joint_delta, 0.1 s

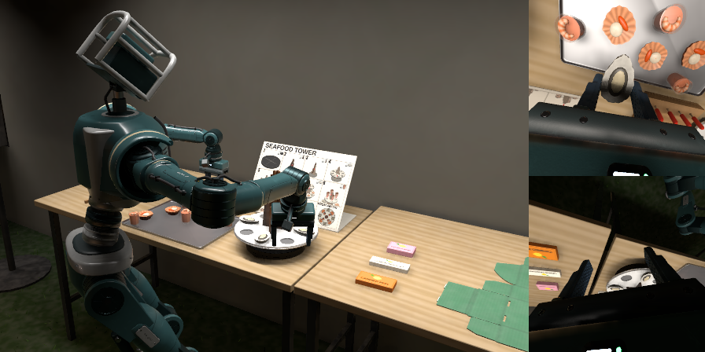R joints 103 82 -110 115 -81 68 -36, 401 -330 947, 13 29 -95, -91 42 0, 82. L joints 56 66 -66 109 75 -88 -105, 414 332 875, 0 1 -100, -57 82 1, 44. Torso joints 398. Base. Camera -181 -1388 1543, 40 86 -32, 90 -43 0

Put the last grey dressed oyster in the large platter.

R500500500500501500499500 L528408498436479469519497 B500500500
